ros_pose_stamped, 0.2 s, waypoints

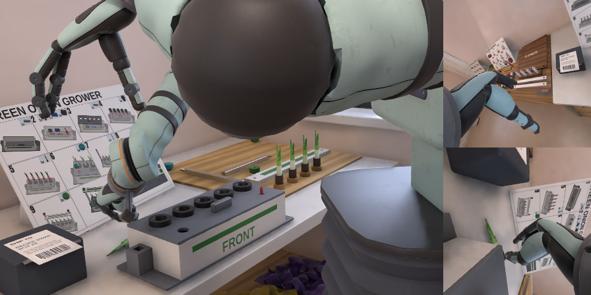R 501 -246 54, -26 -52 -82, 89 -45 0, 13, tips 12 22 105, 13 57 105, 5 37 63. L 458 116 334, 0 0 -100, -100 0 0, 81, tips 13 10 103, 18 -89 104, 3 -90 105. Base. Camera 327 679 421, -2 -97 -25, -100 3 -5
right_pose: {position: {x: 0.5010, y: -0.2458, z: 0.0538}, orientation: {x: 0.812, y: 0.499, z: -0.258, w: 0.159}}
right_gripper: {position: 0.0125}
right_thumb: {thumb_x: 0.0124, thumb_y: 0.0215, thumb_z: 0.1046}
right_index: {index_x: 0.0128, index_y: 0.0567, index_z: 0.1051}
right_middle: {middle_x: 0.0052, middle_y: 0.0366, middle_z: 0.0628}
left_pose: {position: {x: 0.4578, y: 0.1157, z: 0.3342}, orientation: {x: 0.707, y: -0.707, z: -0.001, w: 0.001}}
left_gripper: {position: 0.0806}
left_thumb: {thumb_x: 0.0127, thumb_y: 0.0103, thumb_z: 0.1033}
left_index: {index_x: 0.0178, index_y: -0.0890, index_z: 0.1043}
left_middle: {middle_x: 0.0035, middle_y: -0.0895, middle_z: 0.1052}
base: {forward: 0.0000, left: 0.0000, turn_left: 0.000}

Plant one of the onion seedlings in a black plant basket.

right_pose: {position: {x: 0.5005, y: -0.2479, z: 0.0424}, orientation: {x: 0.812, y: 0.494, z: -0.264, w: 0.161}}
right_gripper: {position: 0.0127}
right_thumb: {thumb_x: 0.0122, thumb_y: 0.0214, thumb_z: 0.1047}
right_index: {index_x: 0.0125, index_y: 0.0571, index_z: 0.1051}
right_middle: {middle_x: 0.0052, middle_y: 0.0366, middle_z: 0.0629}
left_pose: {position: {x: 0.4576, y: 0.1155, z: 0.3343}, orientation: {x: 0.707, y: -0.707, z: -0.001, w: 0.000}}
